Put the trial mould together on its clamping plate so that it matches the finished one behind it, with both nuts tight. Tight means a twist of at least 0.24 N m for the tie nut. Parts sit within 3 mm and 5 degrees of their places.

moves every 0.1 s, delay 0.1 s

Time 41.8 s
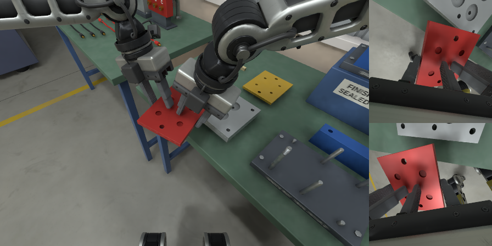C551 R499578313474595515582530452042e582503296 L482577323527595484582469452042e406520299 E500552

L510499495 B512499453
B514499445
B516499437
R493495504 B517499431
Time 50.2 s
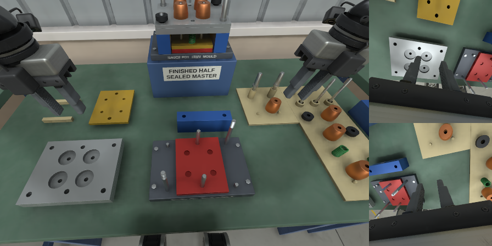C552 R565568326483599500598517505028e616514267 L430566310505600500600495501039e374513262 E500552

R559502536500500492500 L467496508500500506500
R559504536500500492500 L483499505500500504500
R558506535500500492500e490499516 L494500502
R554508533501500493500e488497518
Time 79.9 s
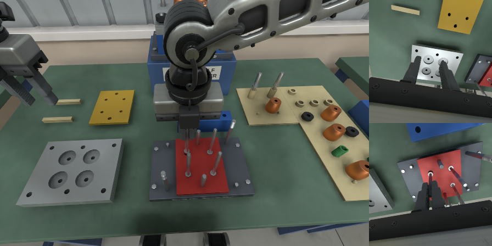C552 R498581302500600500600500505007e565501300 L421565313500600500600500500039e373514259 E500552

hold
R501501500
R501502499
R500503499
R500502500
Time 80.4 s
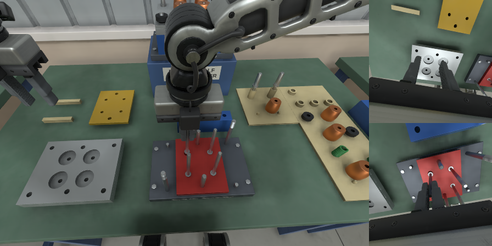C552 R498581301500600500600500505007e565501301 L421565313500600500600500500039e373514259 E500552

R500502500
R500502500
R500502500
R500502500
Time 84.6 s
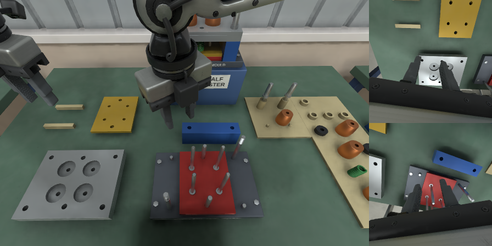C552 R492571307506600505576493565039e558501302 L421565314497600501595504468039e374513262 E500552

R486506514504457498500 L501506509502542504500e502499504
R485506514504457498500 L502507509503542503500e501498501
R484506514505457499500 L503507510504542503500
R483506514505458500500e495506502 L503508510505542502500
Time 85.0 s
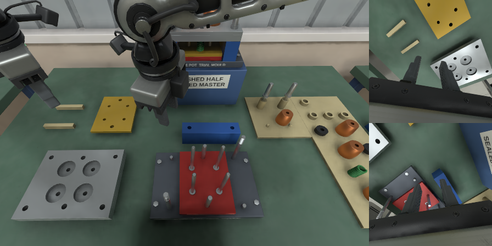C552 R486574313503599514520486597039e554506304 L422568319494599508557510418039e374513263 E500552

R483507515505458500500 L503508510505542501500
R482507515505457501500 L503508510505542501500
R481508514505457502500 L504509510505542500500
R480509515504457503500 L505509510505543499500
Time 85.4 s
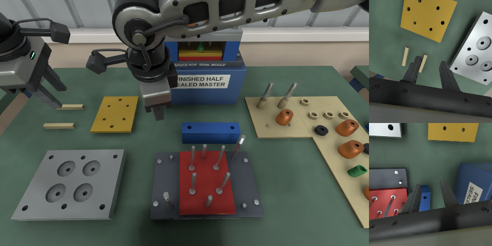C552 R478577320491598520458478588039e554510305 L423571323501598518497518402039e373517261 E500552

R479509515503457503500 L505510510504542499500e498506498
R479510515503457504500 L505511510504542498500e499503499
R477511515503457505500 L506511510504543497500
R474514517502457505500 L505512509504542497500
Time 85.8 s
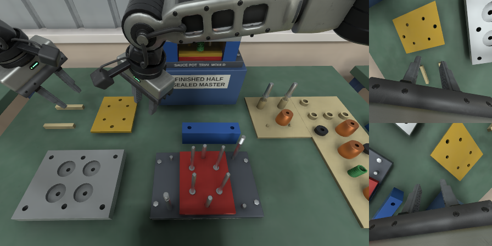C552 R468581326475596513415472544039e552520307 L426576327516597519440524424039e372519261 E500552

R472516520502460504500 L505513509503542496500
R472519522501472503500 L506515511502543495500
R474519521501486502500 L506518512502541496500
R482516514 L506523514502530497500e512504523
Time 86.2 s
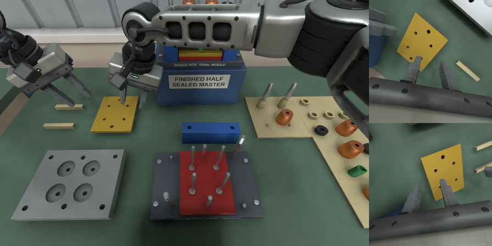C552 R456589335466594499406466499039e539531306 L428582332531595507408532476039e375522268 E500552

R491510507 L505525516501518498500
R498505503 L504520512500509499500
R500502501500500500500 L502513506
R500500500 L500506502
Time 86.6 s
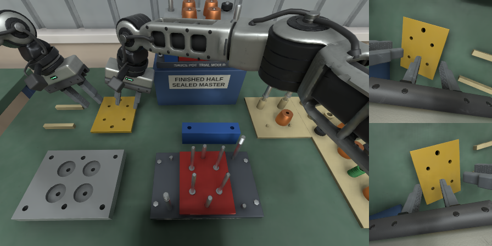C552 R453593338466594499406466497039e535534305 L430592337535594500406535499039e379525275 E500552

hold
hold
hold
R501507501 L501507501
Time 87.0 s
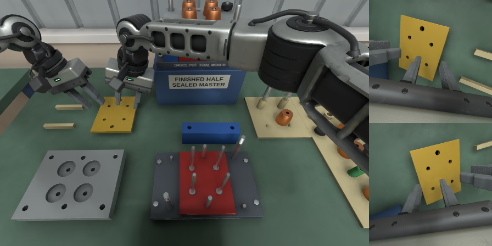C552 R453593338466594499406466497039e535534305 L430593338534594500406534499039e379525275 E500552

R502515502500501500500 L502515501
R501518502 L501518501
R500516501 L500516501501500500500
R500512500 L500512500
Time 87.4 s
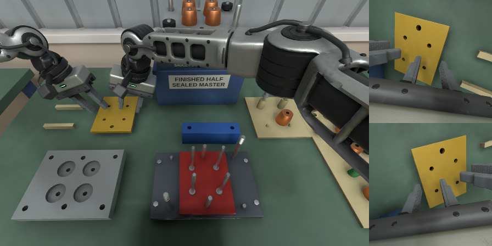C552 R453600339466594499406466498039e535537305 L430600338534594500406534499039e380527276 E500552

R500507500 L501507500
R497503500 L503503500
R494501500 L506501500
R493500500 L507500500
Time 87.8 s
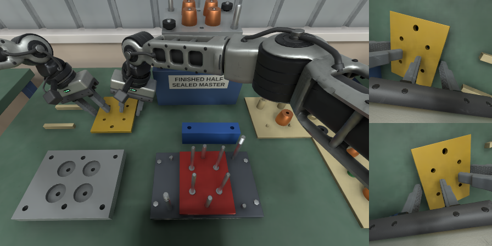C552 R452602339466594499406466498039e533539304 L432602338534594501406534499039e381528277 E500552

R493500500 L507500500
R491500499 L509500500
R490500499 L510500500500501499500
R490499499 L510499500
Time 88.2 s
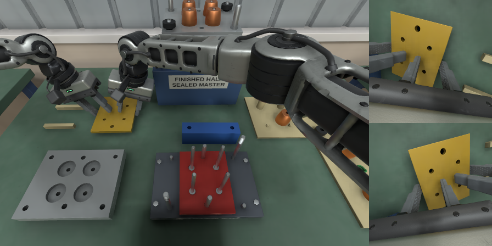C551 R452602339468595499405468498041e531538304 L432602338532595501405532498042e381528278 E500552

R490498498 L510498500
R491495498 L510494499
R491491497 L510491499
R490488497 L510489499
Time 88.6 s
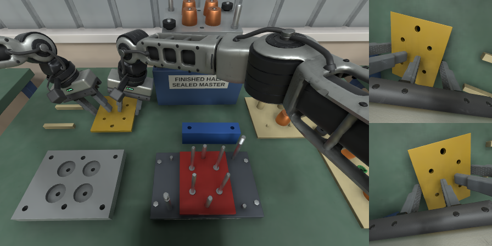C552 R452601339469595499405469498041e531538304 L432600338531595501405531498042e381527277 E500552

R490489498 L509490499
R490492498 L509493499
L510496499
hold
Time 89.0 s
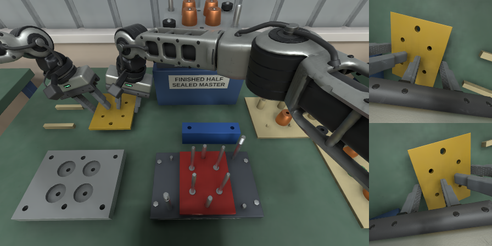C552 R452598339469595499405469498042e531536304 L432598338531595501405531498042e381527277 E500552

hold
R491490497 L510492499
R491484497 L510485499
R490482497 L509483499
R490484497 L509485499
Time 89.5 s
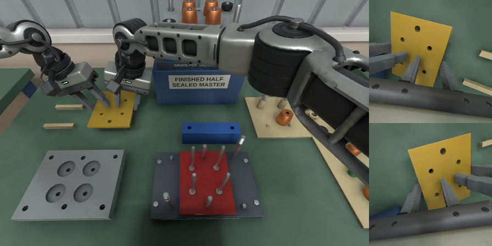C552 R452594339469595499405469498042e531534304 L432594338531595501405531498042e381525277 E500552

R490488497 L510489499e501495501
R491492497 L510493499e501496501
L510495499
hold
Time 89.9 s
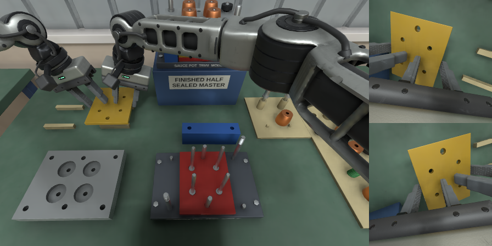C552 R452592339469595499405469498042e531533304 L432592338531595501405531498042e381524276 E500552

hold
hold
B495500500
B483500500
B468500500
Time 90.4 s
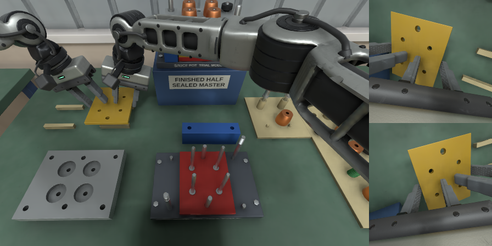C552 R452592339469595499405469498042e531533302 L432592338531595501405531498042e381524274 E500552

B456500500
B453500500
B458500499
B471500499
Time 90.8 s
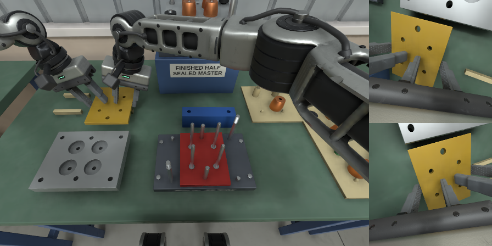C551 R452592339469595499405469498042e532533303 L432591338531595501405531498042e381524275 E500552

R491497499 B488500500
hold
hold
hold
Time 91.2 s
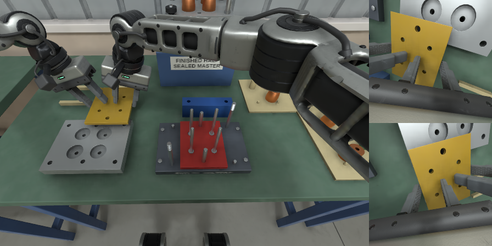C552 R452592339469595499405469498042e532533304 L432592338531595501405531498042e381524276 E500552

hold
hold
hold
R492488496 L512489498
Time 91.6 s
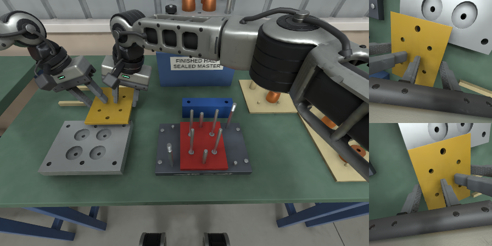C552 R452592339469595499405469498042e531533304 L432592338531595501405531498042e381524276 E500552

R496478495 L515480497
R505470491 L524472493
R514468487 L533468488
R523469483 L542469485
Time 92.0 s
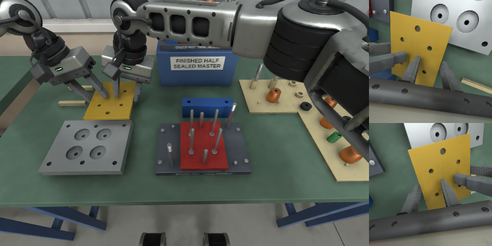C552 R458582336469595499405469498042e540527306 L438582336531595501405531498042e381520276 E500552

R528472481 L548473482
R532477479 L551478480e510488510
R534480478500499504507 L553481479500501496507e514486513
R535483478 L554484479e516488515
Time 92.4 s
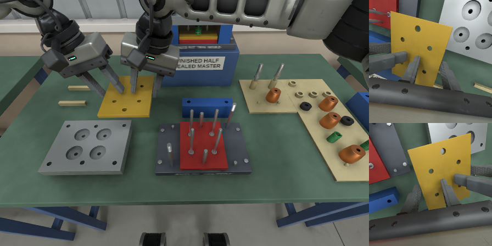C552 R475573329469595500405469498042e560521306 L456573328531595501405531498042e385515280 E500552

R535485478 L554486479e518489516
R535487478 L554488479e522488518
R536489477 L555489478e526488519
R536491477 L555491478e528489519
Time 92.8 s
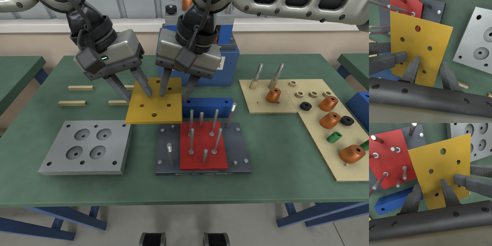C552 R494569320469595500405469498042e581519301 L475569320530595501405530498043e394509287 E500552

R536493478 L555493479e530490519
R533495479 L552495480e532491518
R529498481 L548498482e530492515
R519503486 L538502486
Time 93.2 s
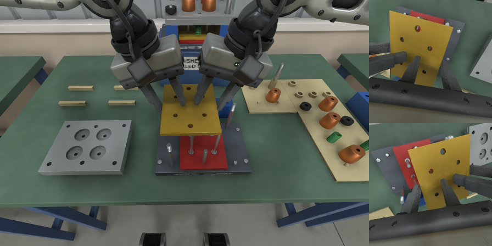C552 R512568312469595500405469498042e598519291 L493568311530595500405530498043e407504294 E500552

R509506491 L527505491
R499506495 L518505496
R493504498 L512502499
R491501499 L510499500
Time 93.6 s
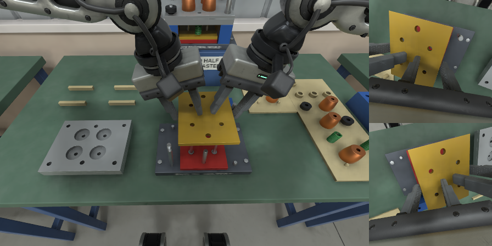C552 R517570310470595499405470498042e602521287 L498571309530595500405530498043e412504297 E500552

R491499499
hold
hold
R491500499501500505500 L510499500501501496500
R491502499 L510501500502501496500
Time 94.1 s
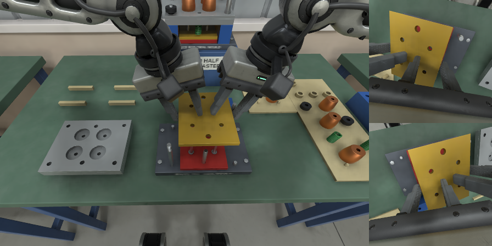C552 R517571310469595500405469498042e603522287 L498571309530595501405530499043e412505297 E500552

R492502499501500505500 L510501500
R491501499 L510500499
R491501499 L510500499
R491502499 L509500499
